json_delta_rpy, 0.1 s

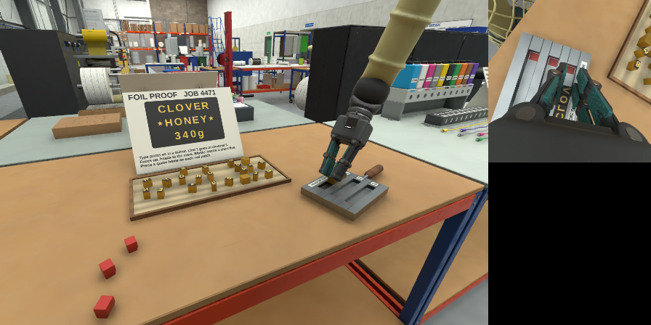R 520 -416 921, -3 54 -84, 100 4 0, 20. Base. Camera 225 105 1210, 72 -55 -43, -61 -80 0

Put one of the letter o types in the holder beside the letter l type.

{"arm": {"position": {"x": 0.0, "y": 0.2, "z": -1.1}, "grip": 0.09}}
